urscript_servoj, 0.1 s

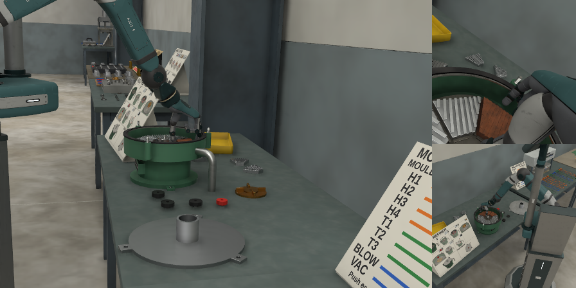R joints -70 48 102 -8 17, 249 580 137, -15 10 -98, 56 83 0, 41, tips 15 8 124, 15 86 125, 6 44 74. Torso joints 705. Base. Camera 1331 -557 482, -63 75 -23, 76 65 4
servoj([-1.2160, 0.8369, 1.7841, -0.1483, 0.3037])
rq_move(145)
set_thumb([0.015, 0.008, 0.124])
set_index([0.015, 0.086, 0.125])
set_middle([0.006, 0.044, 0.074])
set_torso([0.705])
set_base([0.000, 0.000, 0.0000])

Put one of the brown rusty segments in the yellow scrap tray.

servoj([-1.2165, 0.8587, 1.7781, -0.1662, 0.3043])
set_middle([0.006, 0.044, 0.075])
